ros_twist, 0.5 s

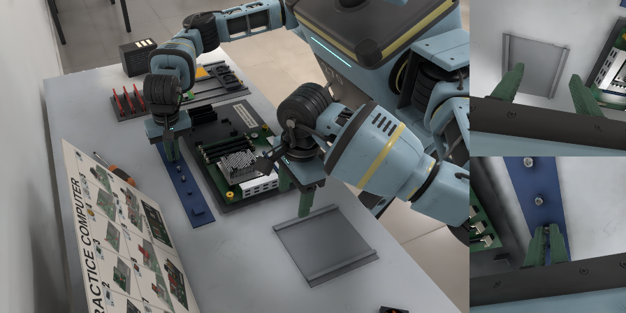R 584 -74 26, -1 0 -100, 100 1 -1, 8. L 432 293 153, 1 0 -100, 1 -100 0, 67. Base. Camera 739 734 732, -29 -69 -66, -92 40 -2

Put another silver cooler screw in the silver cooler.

right_twist: {linear: {x: -0.001, y: -0.002, z: 0.073}, angular: {x: 0.00, y: 0.00, z: 0.00}}
right_gripper: {position: 0.005}
left_twist: {linear: {x: 0.000, y: 0.000, z: 0.000}, angular: {x: 0.00, y: 0.00, z: 0.00}}
left_gripper: {position: 0.067}
cmd_vel: {linear: {x: 0.000, y: 0.000}, angular: {z: 0.000}}
